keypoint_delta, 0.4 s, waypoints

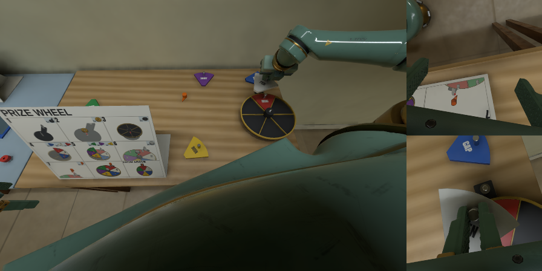R 268 415 468, 7 89 44, 99 -3 -10, 13. L -548 442 15, 1 100 0, -91 0 41, 110. Base. Camera 568, 0 90 43, 100 0 0

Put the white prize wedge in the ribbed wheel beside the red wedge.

R582537448552497497523497488 L500500500 B500500500
